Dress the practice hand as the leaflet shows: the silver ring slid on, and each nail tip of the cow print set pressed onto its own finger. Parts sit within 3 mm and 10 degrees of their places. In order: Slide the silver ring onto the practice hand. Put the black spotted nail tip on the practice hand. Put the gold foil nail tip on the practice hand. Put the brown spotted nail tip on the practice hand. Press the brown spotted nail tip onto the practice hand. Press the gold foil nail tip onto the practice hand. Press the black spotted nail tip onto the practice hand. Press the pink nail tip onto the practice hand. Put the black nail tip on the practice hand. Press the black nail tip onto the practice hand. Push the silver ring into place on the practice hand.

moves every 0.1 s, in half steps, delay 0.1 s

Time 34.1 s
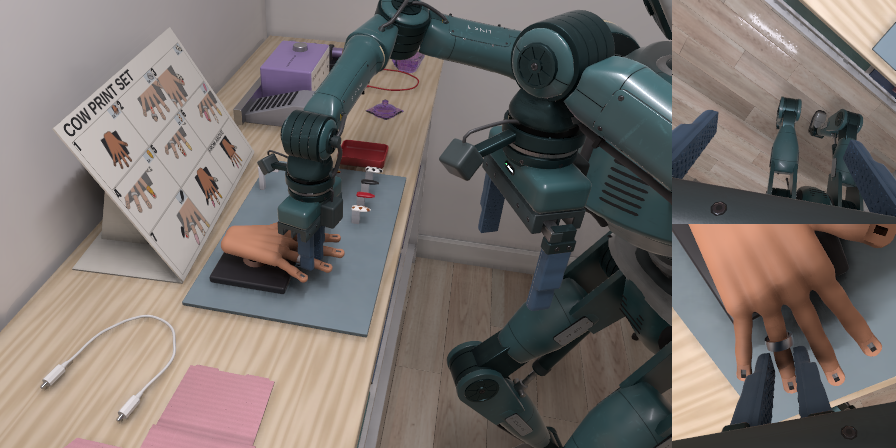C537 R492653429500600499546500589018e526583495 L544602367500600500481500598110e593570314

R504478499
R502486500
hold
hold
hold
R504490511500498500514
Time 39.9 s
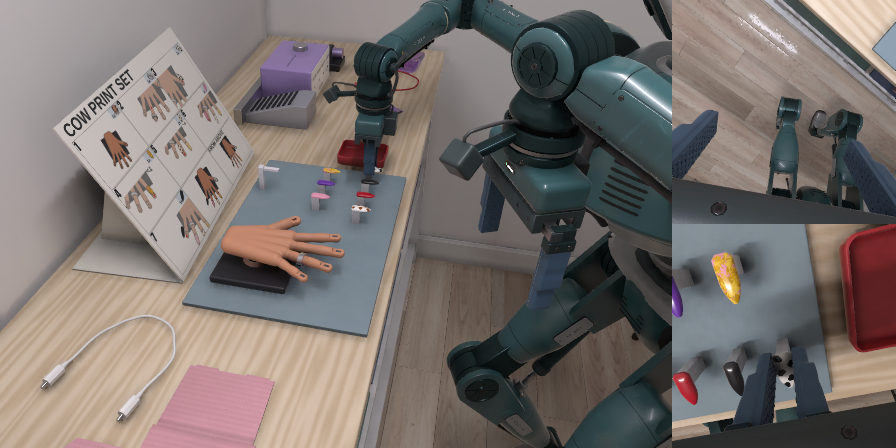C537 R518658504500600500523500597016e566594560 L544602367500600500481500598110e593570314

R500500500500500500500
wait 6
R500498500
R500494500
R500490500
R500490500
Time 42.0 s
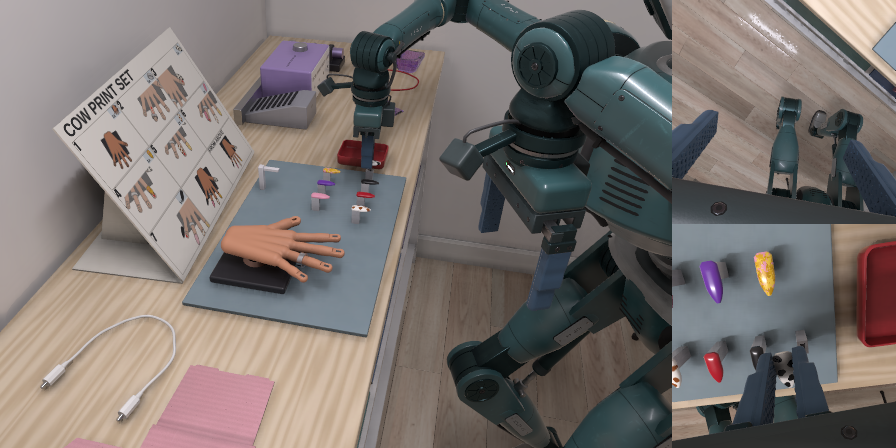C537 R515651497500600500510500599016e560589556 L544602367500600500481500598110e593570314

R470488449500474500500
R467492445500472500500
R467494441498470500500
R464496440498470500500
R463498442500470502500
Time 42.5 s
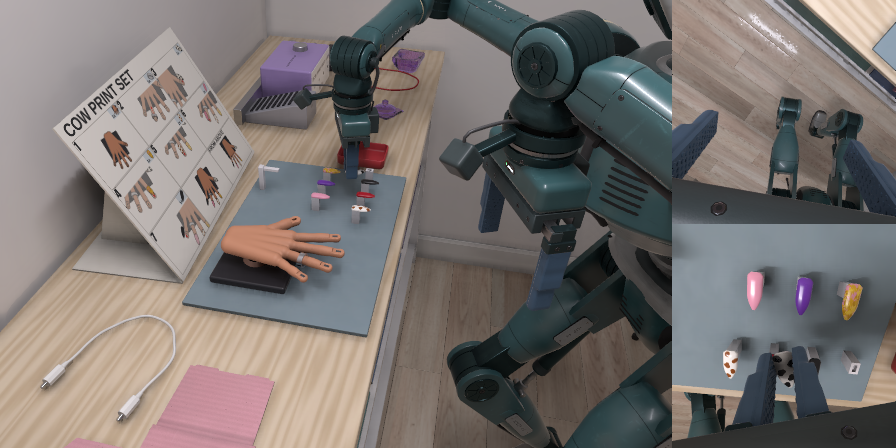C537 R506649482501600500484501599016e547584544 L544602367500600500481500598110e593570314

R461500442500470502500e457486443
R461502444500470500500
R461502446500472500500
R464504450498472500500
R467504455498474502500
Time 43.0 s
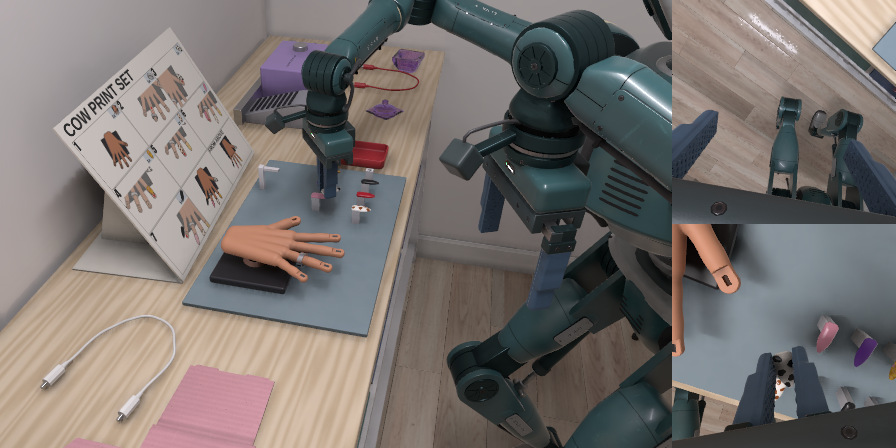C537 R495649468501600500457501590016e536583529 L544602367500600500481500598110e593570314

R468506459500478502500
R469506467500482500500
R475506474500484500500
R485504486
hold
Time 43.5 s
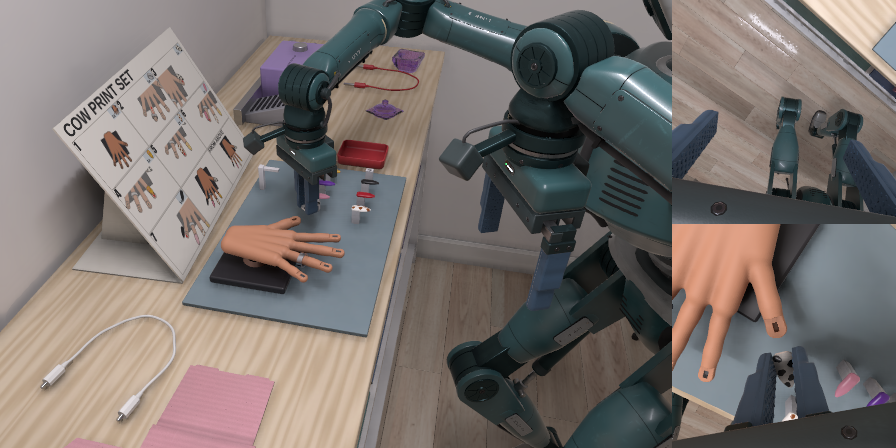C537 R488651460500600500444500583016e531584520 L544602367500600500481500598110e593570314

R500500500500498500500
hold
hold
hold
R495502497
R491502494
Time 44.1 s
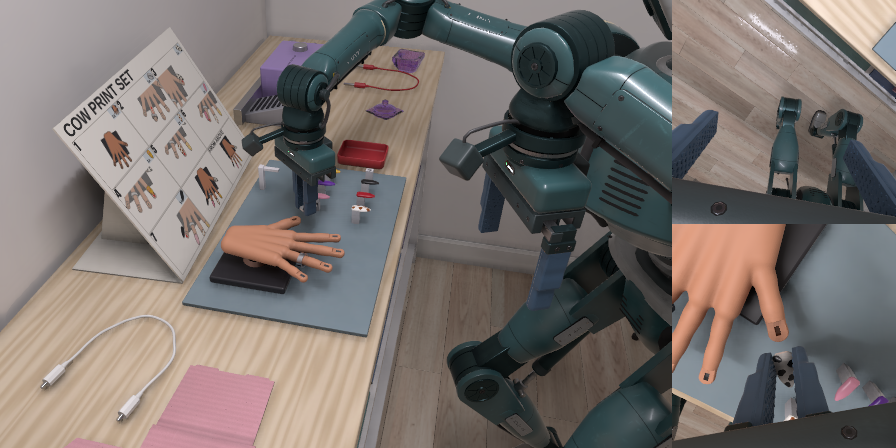C537 R488651459500600500443500582016e531585519 L545602367500600500481500598110e593570314

R486502490
R486502488
R486504488
R488502490
R493500495
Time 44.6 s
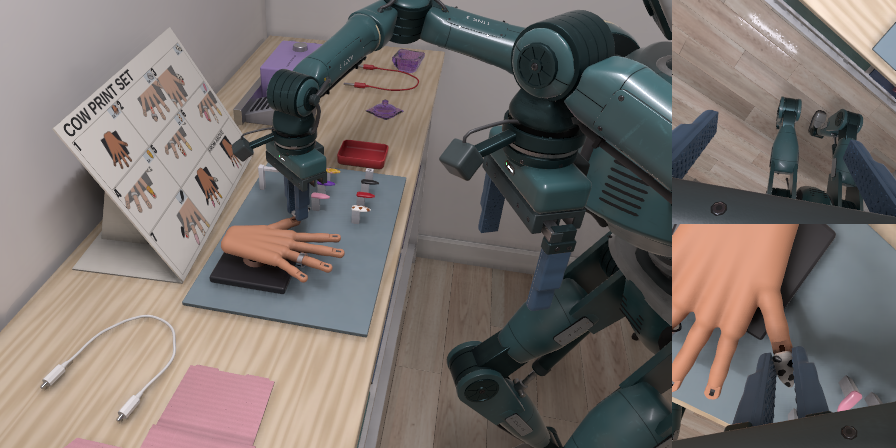C537 R484651457500600500443500582016e529586515 L544602367500600500481500598110e593570314

R498500498
hold
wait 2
R500502500
hold
R500504500
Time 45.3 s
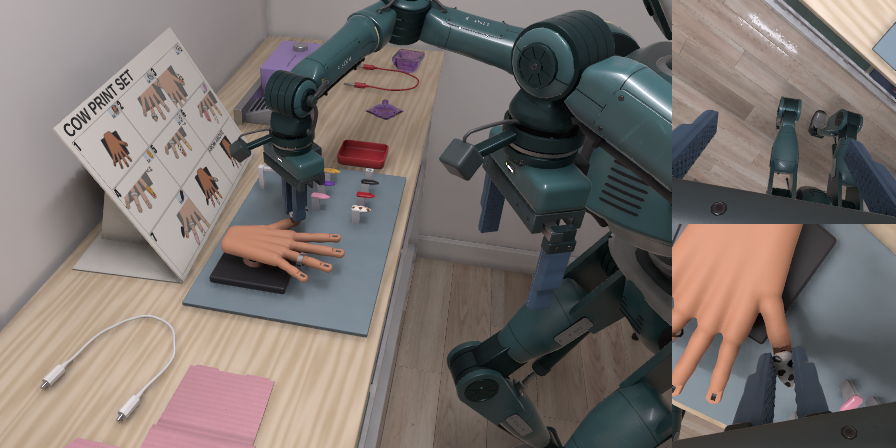C537 R484652457500600500443500582016e529586515 L544602367500600500481500598110e593570314

R500504498
R500504500
R502504500
R502504500
hold
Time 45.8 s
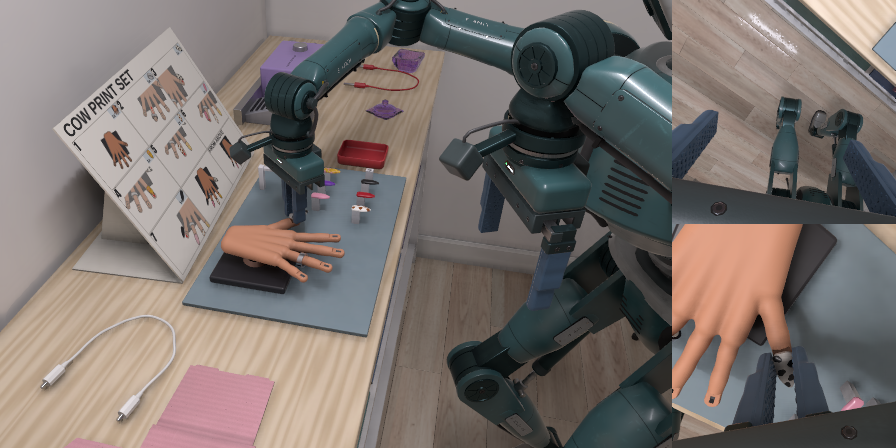C537 R484653457500600500443500582016e529586515 L544602367500600500481500598110e593570314

R500504498
R500506498
hold
R500500500
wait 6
R500502500
R500508500
R500512500
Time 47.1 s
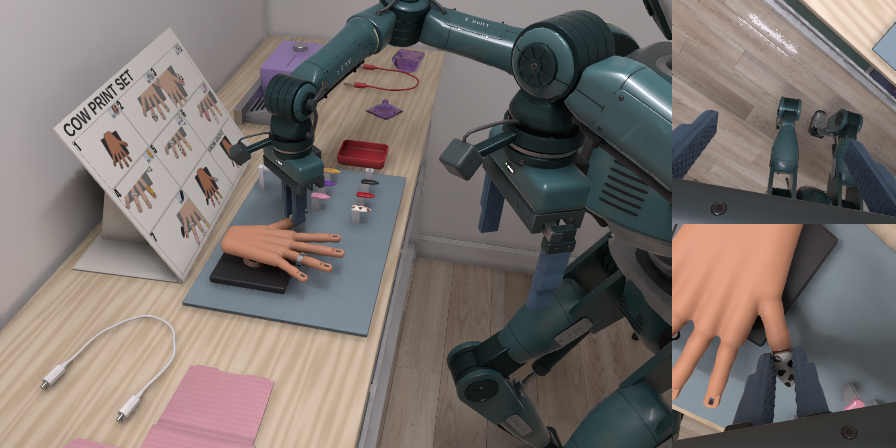C537 R484653457500600500443500582016e529586515 L545602367500600500481500598110e593570314

R500514500
R500514500
hold
hold
hold
hold
R500512500
hold
hold
hold
R500514500
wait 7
R500506500
R500510500
hold
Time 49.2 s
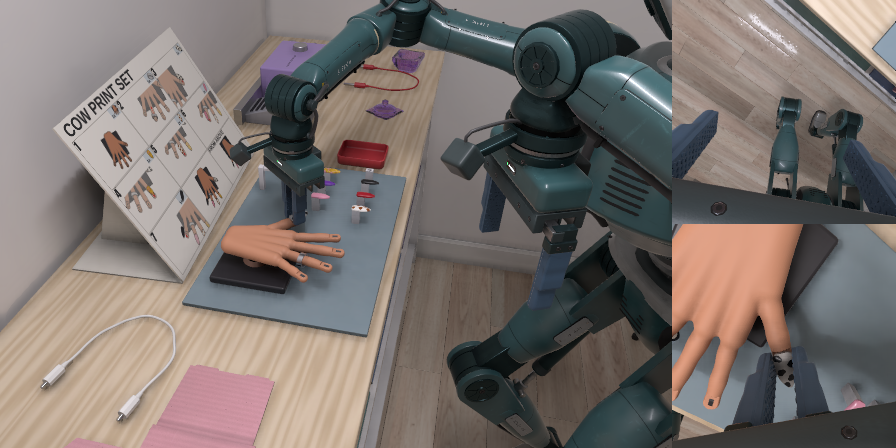C537 R484653457500600500443500582016e529587515 L545602367500600500481500598110e593570314

R500508500
R500506500
R500504500
hold
hold
hold
hold
hold
hold
hold
hold
hold
R500502500
R500500500
hold
R500498500
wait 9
R500498500500500500515
R500498500500500500512
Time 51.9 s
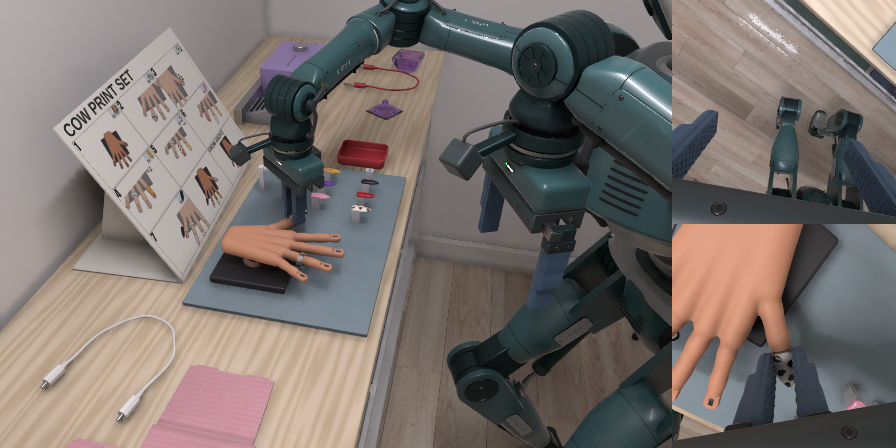C537 R484653457500600500443500582021e529587515 L544602367500600500481500598110e593570314

hold
hold
R500498500
R500494500
R500490500
R500488500
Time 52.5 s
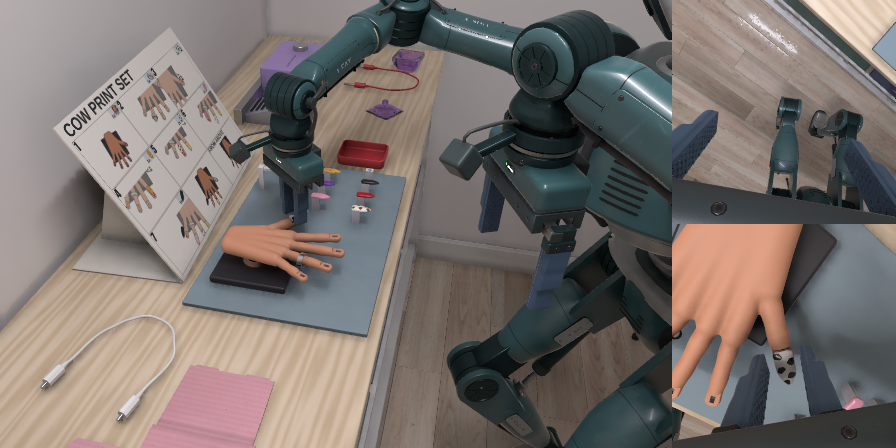C537 R484652457500600500443500582028e529586515 L544602367500600500481500598110e593570314

R500486500
R500484500
R500486500
hold
hold
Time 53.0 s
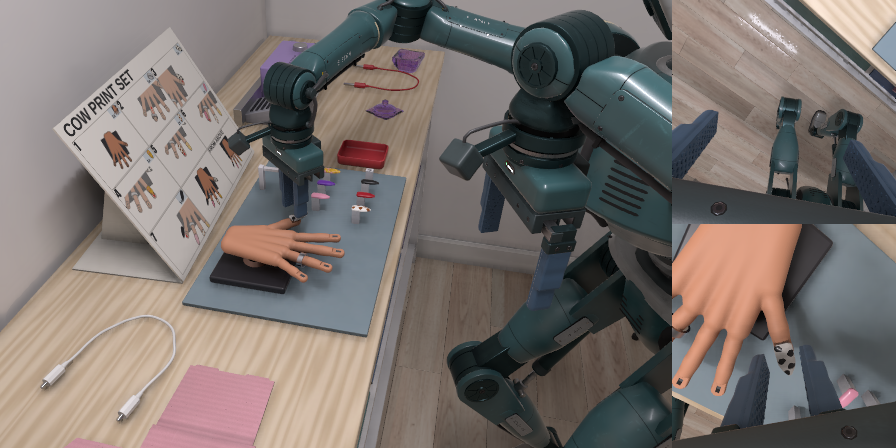C537 R484648456500600500443500582028e529585515 L544602367500600500481500598110e593570314

hold
R505494513500508500500
R509488529500518500500
R514488542500524500500
R519492549500528500500
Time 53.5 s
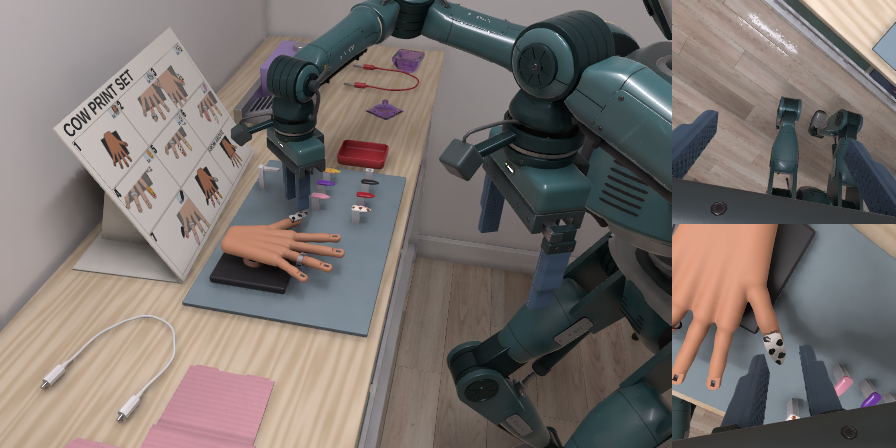C537 R486647462500600500452500588028e531584520 L545602367500600500481500598110e593570314

R522494551500530500500
R522496551500528500500
R520498543500524500500
R517500536500520500500
R510500521500512500500
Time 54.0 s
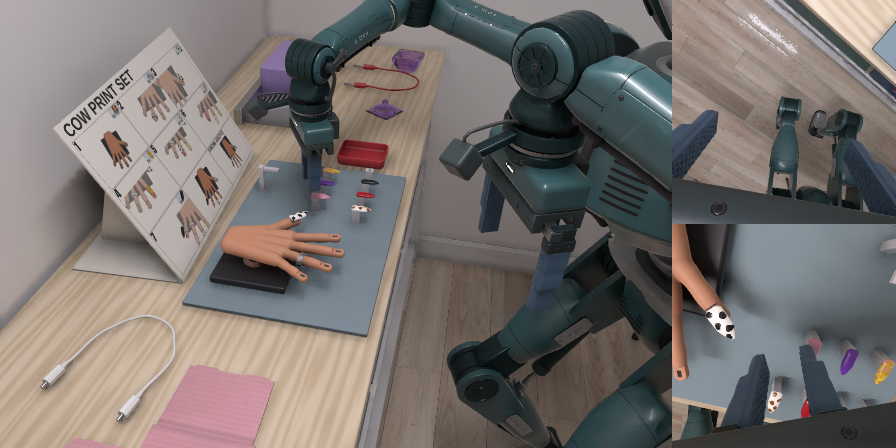C537 R491646474500600500475500597028e538583532 L544602367500600500481500598110e593570314

hold
hold
hold
R503500516502508500500e508494509
R507502535500516500500e517496523
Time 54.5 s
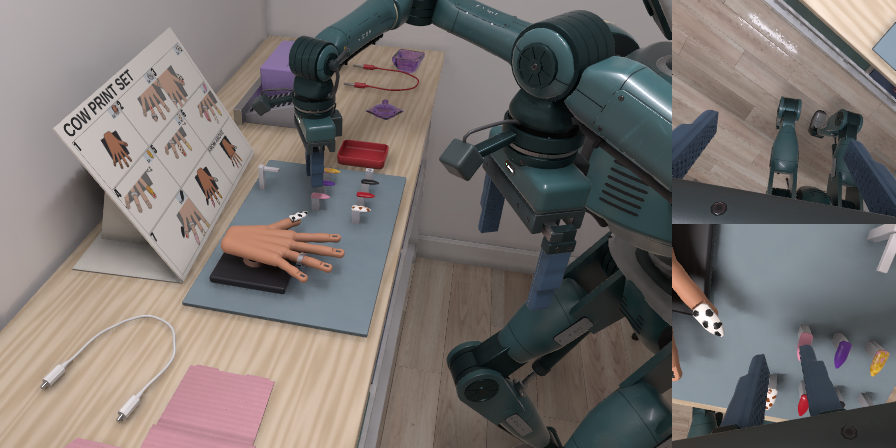C537 R492646476500600500479500598028e539583534 L544602367500600500481500598110e593570314

R509502549500522500500
R511504559500526500500
R512506563500528500500
R512510565500530500500
R512514563500530500500
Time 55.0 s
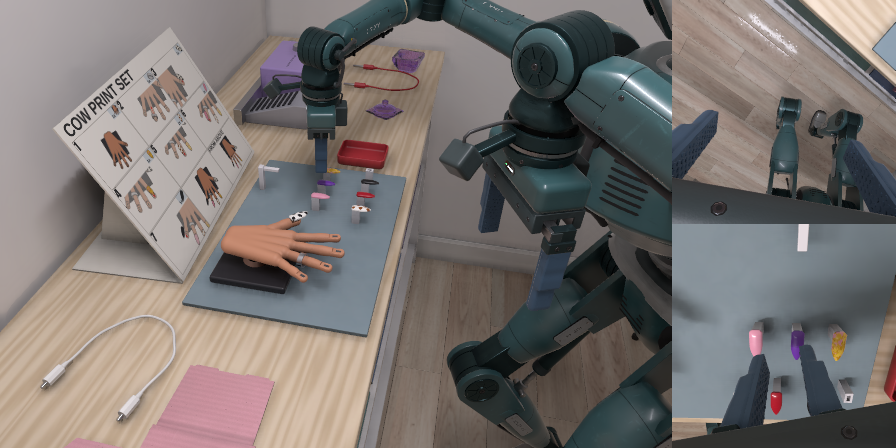C537 R495647491499600500503500600028e547585545 L544602367500600500481500598110e593570314

R513518557500528500500
R510522545500524500500
R507522535502520500500
R504514520
R501506506500504500500
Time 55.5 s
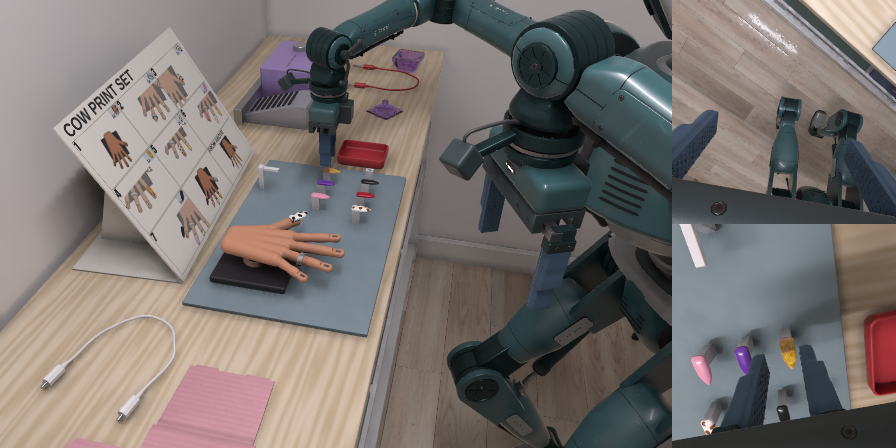C537 R498652502500600500523500597028e553589551 L544602367500600500481500598110e593570314

hold
R500500500
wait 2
R500506500500498500495
R500514500
R500520500
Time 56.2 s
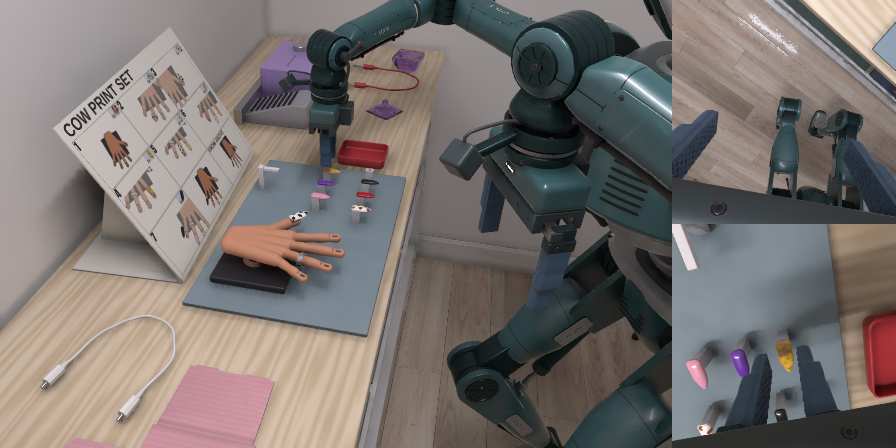C537 R498654502499600500523500597023e553589551 L544602367500600500481500598110e593570314

R500522500500500498500
R500520500
R500516502
Re500494498
R500502500
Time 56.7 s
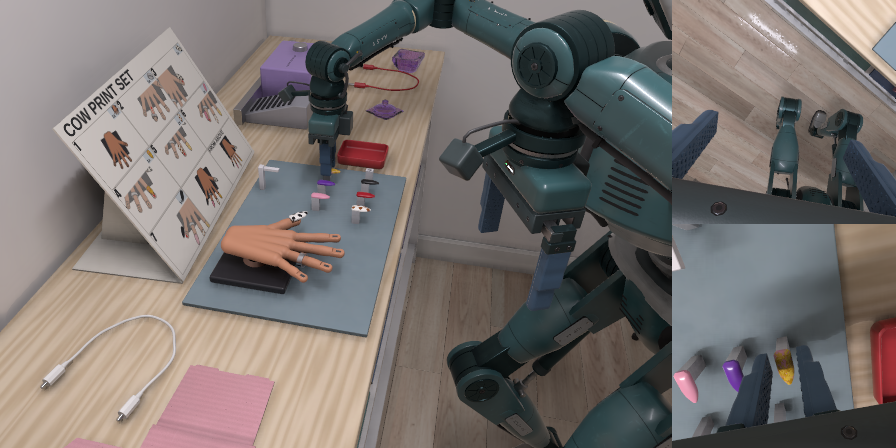C537 R498658503500600500523500597023e553590551 L544602367500600500481500598110e593570314

hold
hold
R500502500
hold
hold
hold
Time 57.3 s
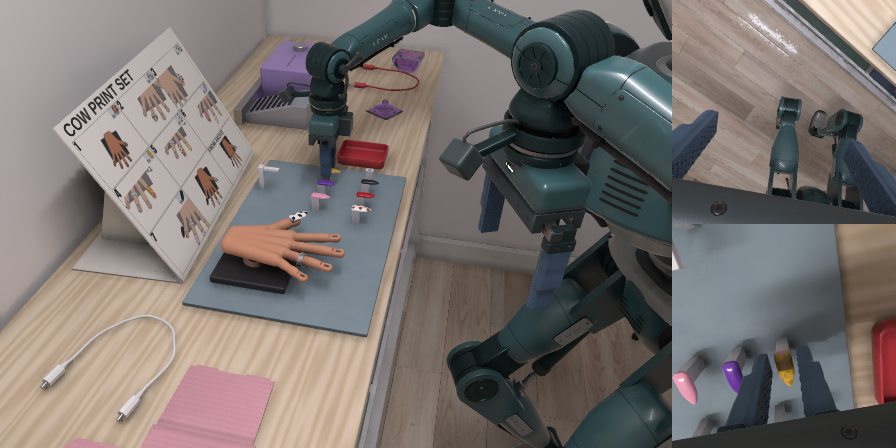C537 R498658502500600500523500597023e553590551 L544602367500600500481500598110e593570314

R500500500500500500495
hold
R500500500500500500495
hold
R500500500500500500496
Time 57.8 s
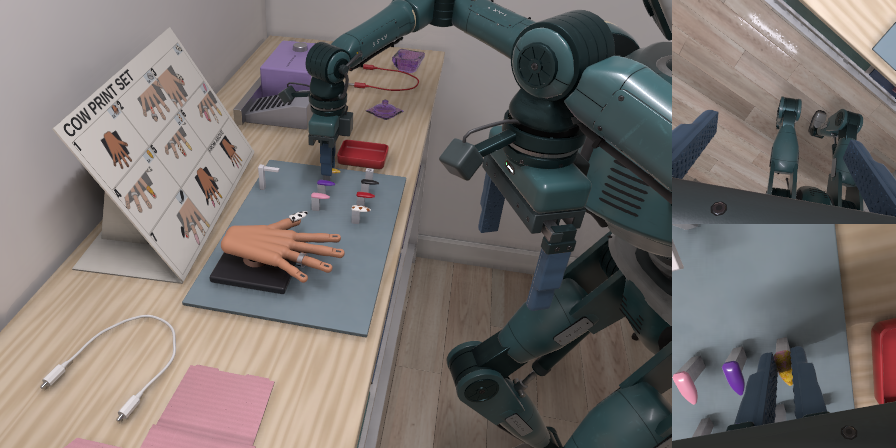C537 R498658502500600500523500597014e553590551 L544602367500600500481500598110e593571314

hold
R500500500500500500496
hold
R500500500500500500505
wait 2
R500498500
R500494500
R500492500
R500490500
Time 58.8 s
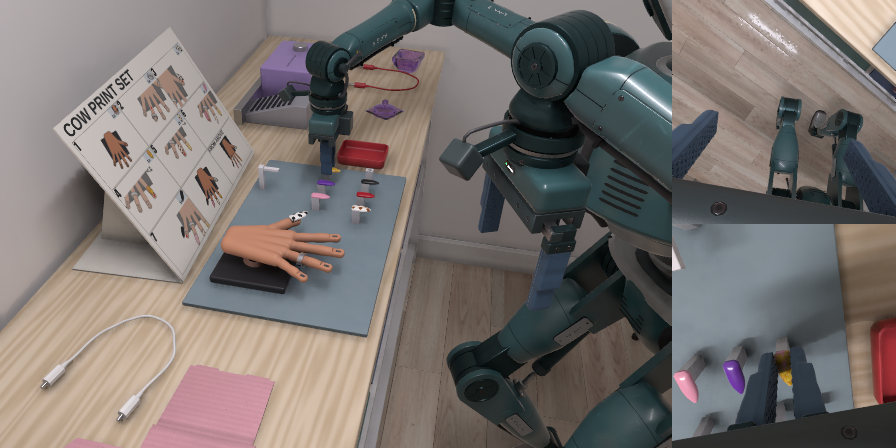C537 R498657502500600500523500597013e553589551 L544602367500600500481500598110e593571314

R500490500
R500488500
R499482496500498500500
R500476490
R500476478500498500500
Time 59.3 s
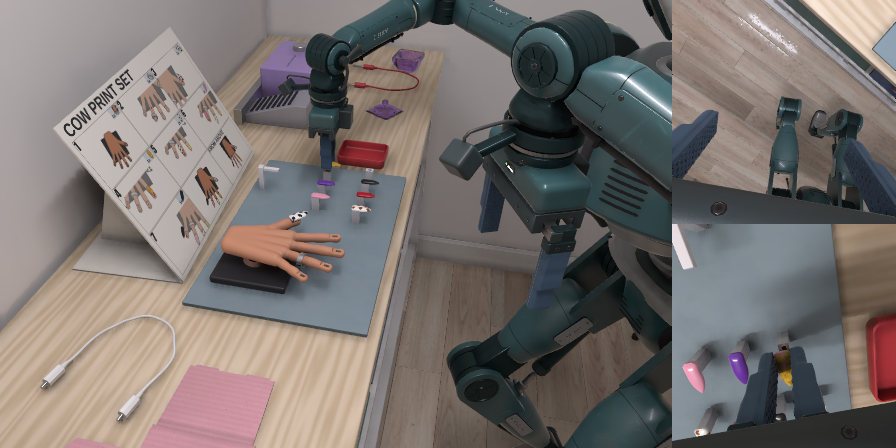C537 R497653501500600500522500598013e553588551 L544602367500600500481500598110e593571314

R502478467500496500500
R503484461500494500500
R504488457
R504494455500496500500
R504496457500496500500
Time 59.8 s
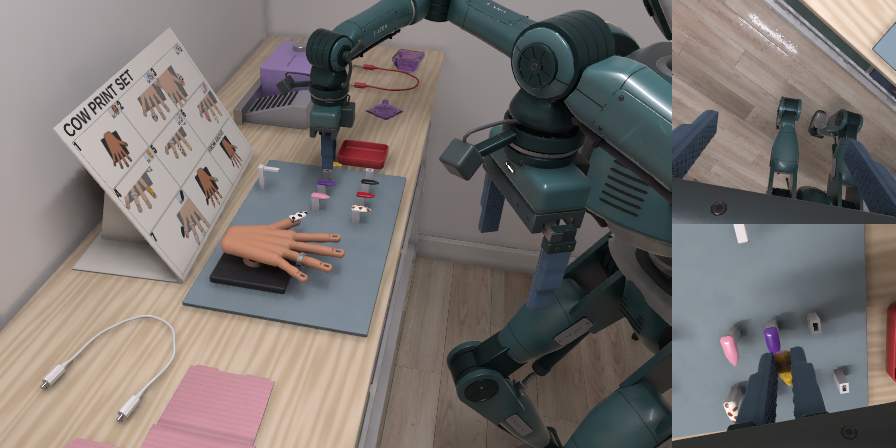C537 R498649491500600500518500598013e548586546 L544602367500600500481500598110e593571314

R503498463
R501498471498498500500
R499500484
R499500496500498500500
R500500500
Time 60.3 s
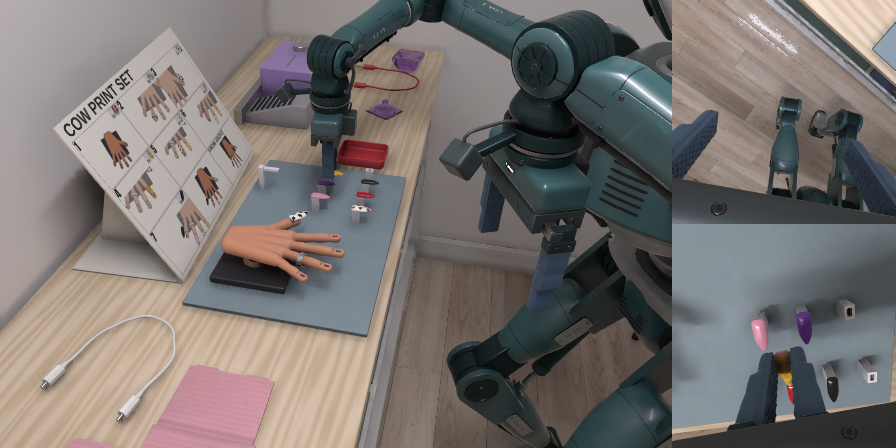C537 R498649485500600500516500599013e545585543 L544602367500600500481500598110e593571314

hold
R502500498
R503500485500498500500
R507500470e488486482
R510500457500496500500e483486475
R513500449500494500500
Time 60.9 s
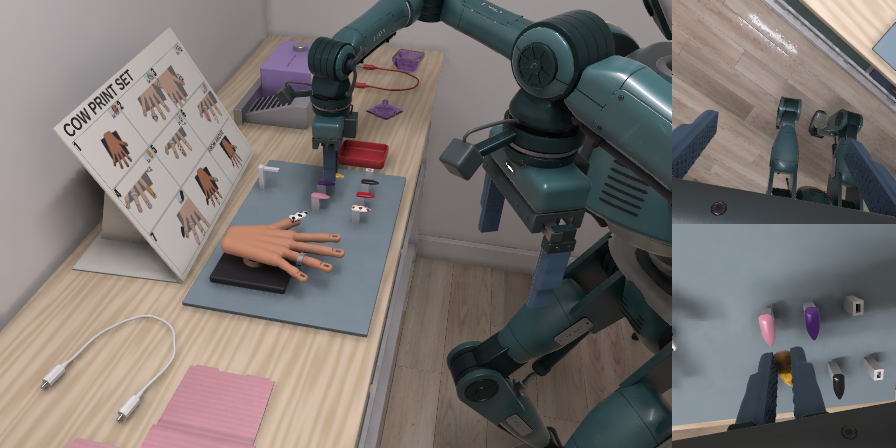C537 R499649480500600500515500599013e543583539 L544602367500600500481500598110e593570314

R514502444500492500500
R516500442500492500500
R516500444500494500500
R514500446498494500500
R512500453498494500500
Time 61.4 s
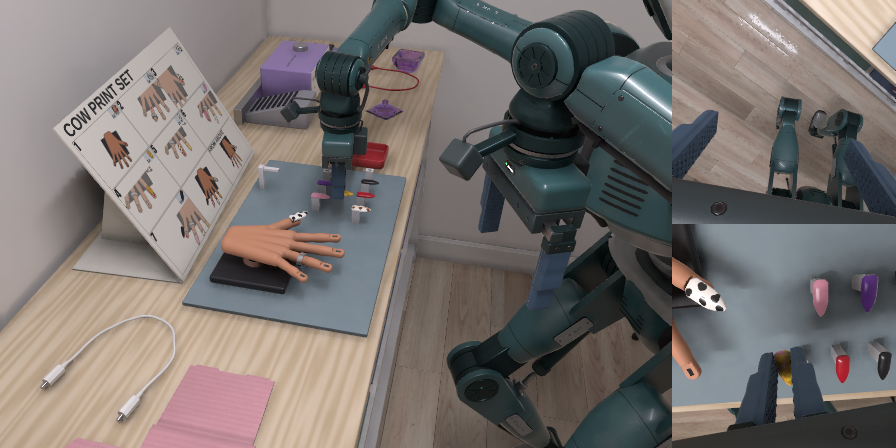C537 R503649465500600500508500600013e537582530 L545602367500600500481500598110e593570314

R509500464
R504500479500498500500
hold
hold
hold
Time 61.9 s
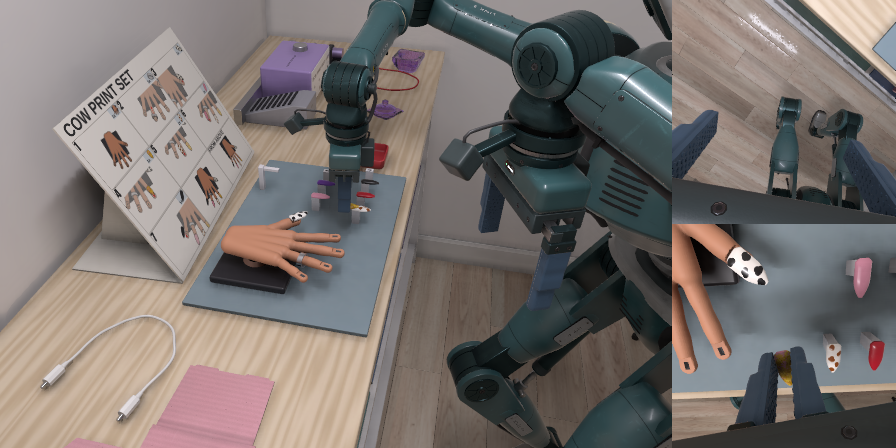C537 R505649459500600500506500600013e535581526 L544602367500600500481500598110e593570314

R503502483500498500500
R508504466500496500500e488492470
R512506453500496500500
R511504449500496500500
R512504453500494500500
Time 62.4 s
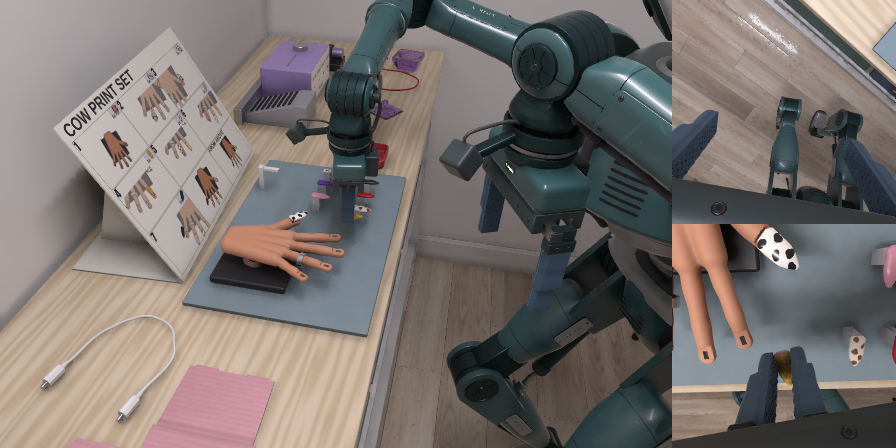C537 R507650450500600500503500600013e532580519 L545602367500600500481500598110e593571314

R509504462
R504504477
hold
R500500500
R500498502500498500500
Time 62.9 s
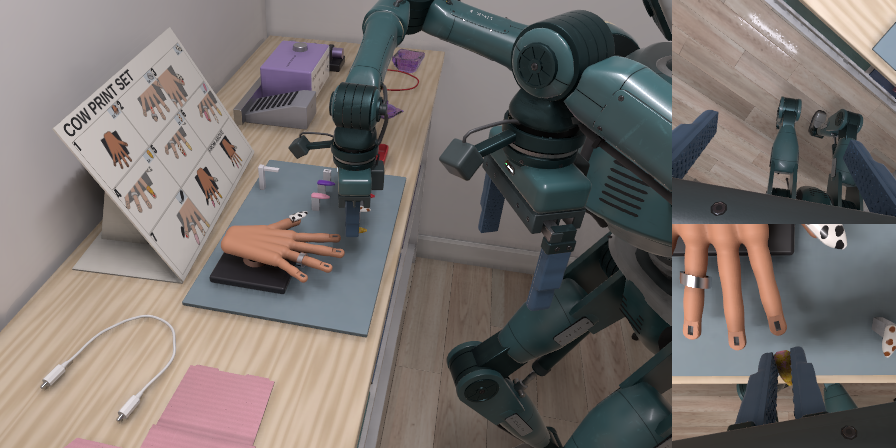C537 R508650445500600500501500600013e530581514 L544602367500600500481500598110e593571314

hold
R500500500
hold
R492502500
R484504501
R480506500
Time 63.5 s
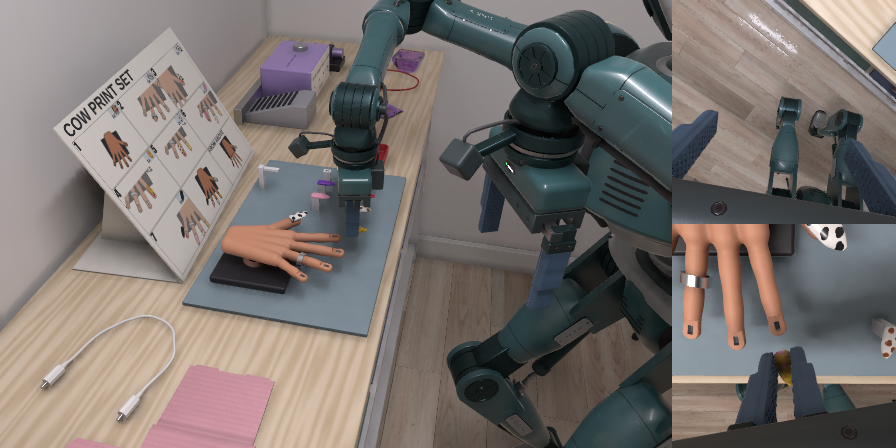C537 R507650445500600500500500600013e530581514 L545602367500600500481500598110e593571314

R478506500500502500500
R480504500
R484502499
R490502500
hold
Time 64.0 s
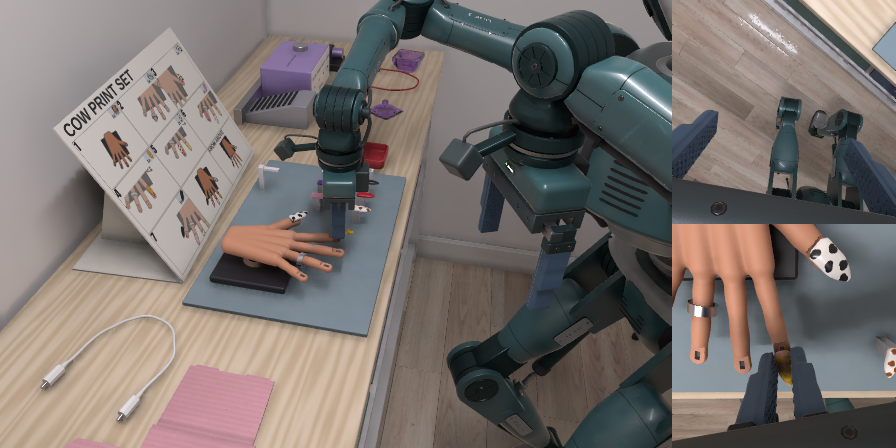C537 R502652445500600500501500600013e529582513 L544602367500600500481500598110e593571314

hold
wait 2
R500500498
R500502498
R500504500
hold
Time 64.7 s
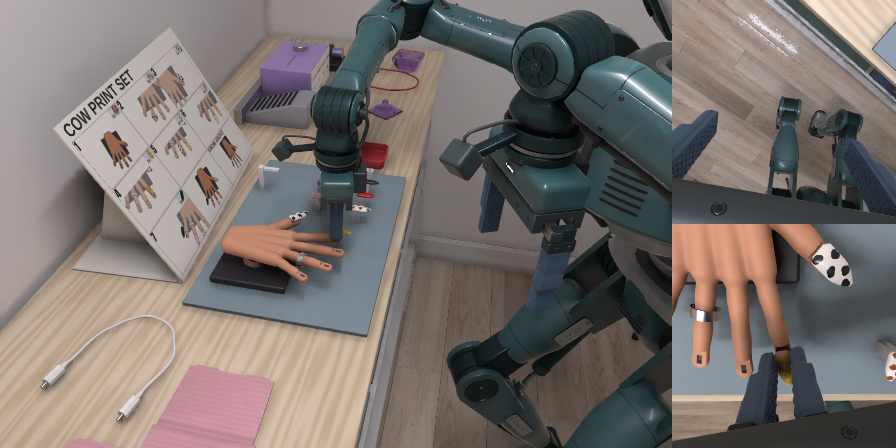C537 R501652445500600500501500600013e529583512 L544602367500600500481500598110e593571314

R500504500
R500504500
R500506500
hold
R500506500
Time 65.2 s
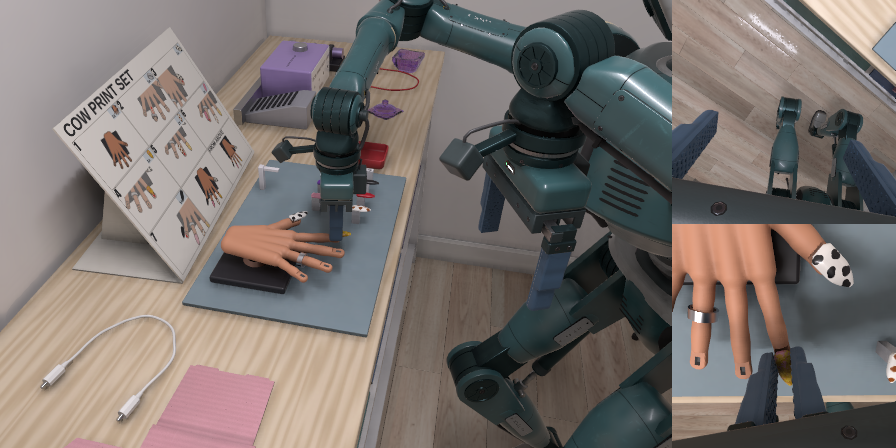C537 R501653445500600500501500600013e529583513 L545602367500600500481500598110e593571314

hold
R500508500
hold
R500500500
hold
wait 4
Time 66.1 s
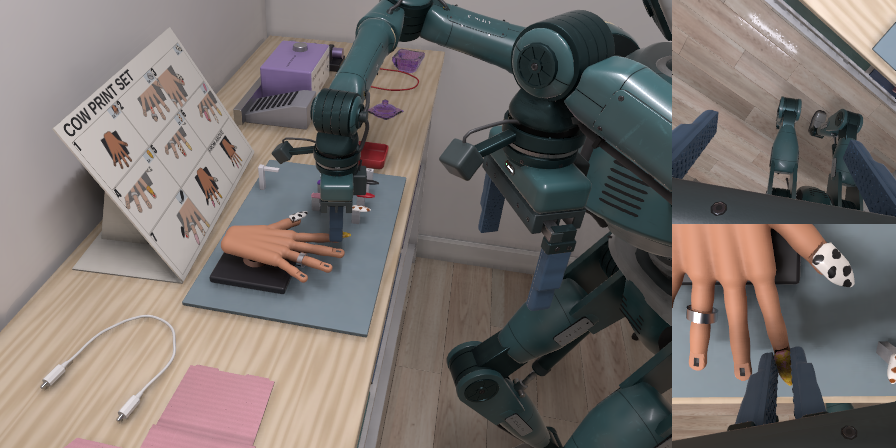C537 R501653445500600500501500600013e529583513 L545602367500600500481500598110e593571314

hold
R500504500
R500510500
R500514500
R500514500
hold
hold
R500514500
hold
R498512500
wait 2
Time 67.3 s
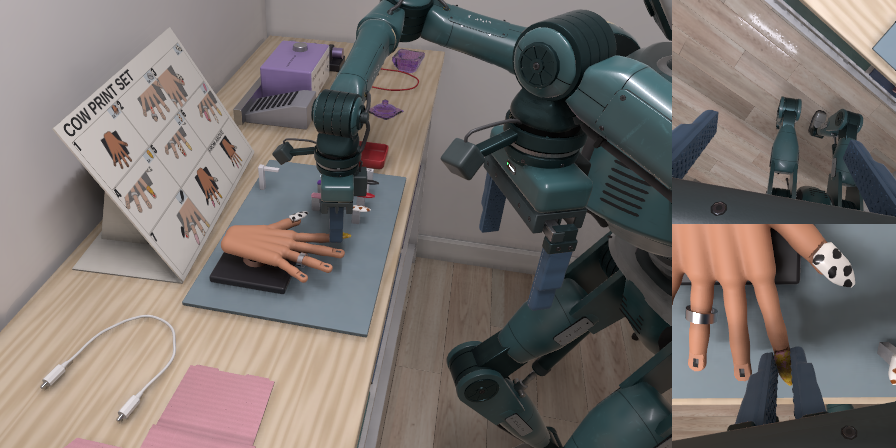C537 R501653445500600500501500600013e529584513 L545602367500600500481500598110e593571314

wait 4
R500516500
hold
R500518500
R500520502
hold
